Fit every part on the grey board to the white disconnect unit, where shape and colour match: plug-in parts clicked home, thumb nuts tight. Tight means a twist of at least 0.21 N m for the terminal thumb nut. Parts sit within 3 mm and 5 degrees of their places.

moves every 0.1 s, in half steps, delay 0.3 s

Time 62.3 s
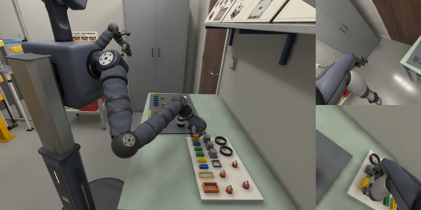C527 R550628419500600500600500503013t514527624i515564625m507545563r490543556l478542551e474590357 L438556573500600500461500408096t515512623i521394624m504394625r487393622l472396602e369561540

Rt499498500i495502500
R498496502t500497499i498503499
R500478510t500496499i499503499
R501462524t500492500i499509499m500499505r500498504l500499504
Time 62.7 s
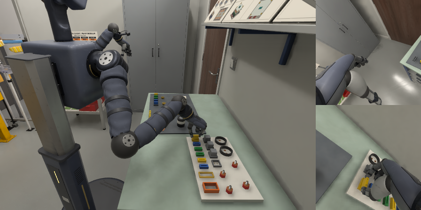C527 R550628419500600500600500503015t515525625i517566626m507545563r490543556l478542551e474590357 L438556573500600500461500408096t515512623i521394624m504394625r487393622l472396602e369561540

R501460555t500494500i499507500m500498507l500499503
R503466585t500497500m500498507r500498507l501498506e580504541
R503480599i500501500m500500506l500500503e588502554
R504492601m500500505l500501503e584504563
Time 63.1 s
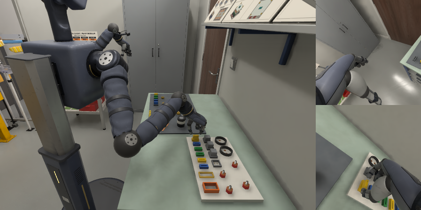C527 R550623422500600500600500503022t515521624i515571625m507545564r490543556l478541551e477590358 L438556573500600500461500408096t515512623i521394624m504394625r487393622l472396602e369561540

R502496602r500500502l500500502e579504572
R502496602r500500502e574502577
R502498604r500500502
R500498604l501500501
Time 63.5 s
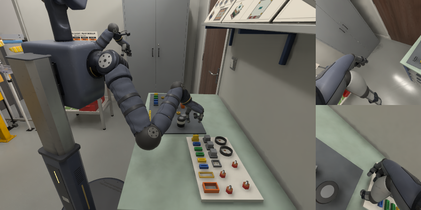C527 R551619445500600500600500503026t515518624i515575625m507544573r490541563l478541557e499591374 L438557573500600500461500408096t515512623i521394624m504394625r487393622l472396602e369561540

R496498603r500500501l501500501
R490498602
R483498601l500499501
R475498599
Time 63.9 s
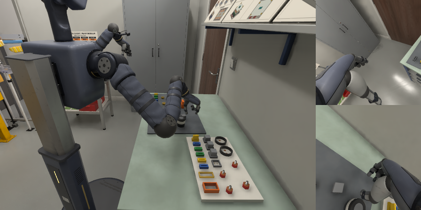C527 R551618465500600500600500502026t515518624i515575625m507543574r490541565l478540558e510591388 L438556573500600500461500408096t515512623i521394624m504394625r487393622l472396602e369561540

R466498596
R457498594
R448498590
R439496583
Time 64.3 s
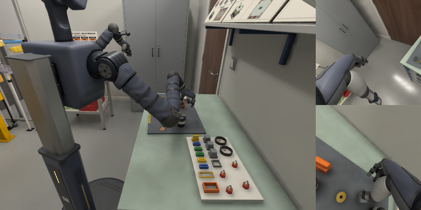C527 R547618490500600499600500503026t515518624i515575625m507543574r490541566l478539560e513596416 L438556573500600500461500408096t515512623i521394624m504394625r487393622l472396602e369561540

R429496575
R425498566e471508569
R431500552e474504556
R439498543502500500500e441526552
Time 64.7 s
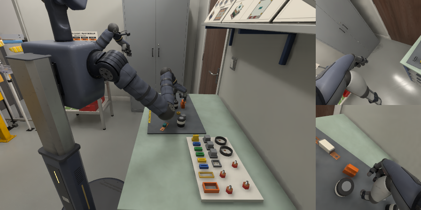C527 R535618509500600500600500503026t515518624i515575625m507543574r490541566l478539560e508599435 L438556573500600500461500408096t515512623i521394624m504394625r487393622l472396602e369561540

R442498536e393550558
R430502538e377546561
R419504546e392526560
R416510549e418508551
